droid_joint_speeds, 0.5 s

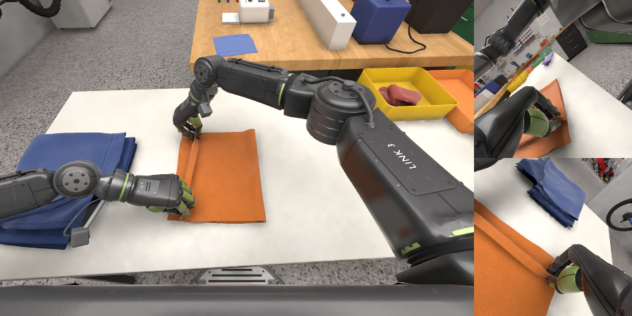R joints 83 -5 -93 51 105 -62 -42, 512 133 26, 1 -16 -99, -5 99 -16, 2, tips 16 38 125, 22 54 127, 4 56 127, -13 47 121, -28 49 109. L joints 55 77 -83 134 110 -33 -56, 268 131 27, 2 -31 -95, -5 95 -31, 1, tips 14 -37 125, 22 -53 126, 3 -53 127, -13 -48 122, -28 -49 109. Torso joints 348. Base. Head 0 55. Camera 94 3 505, 57 0 -82, 0 -100 0

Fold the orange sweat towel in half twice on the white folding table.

[-0.03, 0.02, 0.04, 0.02, 0.01, 0.04, -0.04, 1.00, -0.004, -0.042, 0.011, 0.000, 0.028, 0.006, -0.001, 0.020, 0.003, 0.000, 0.022, 0.001, -0.002, 0.020, 0.002, 0.05, 0.01, -0.01, 0.03, -0.12, -0.05, 0.14, 1.00, -0.002, 0.039, 0.010, 0.002, -0.034, 0.007, -0.001, -0.026, 0.003, 0.000, -0.020, 0.001, -0.002, -0.024, 0.002, 0.000, 0.000, 0.000, 0.000, 0.00, 0.00]
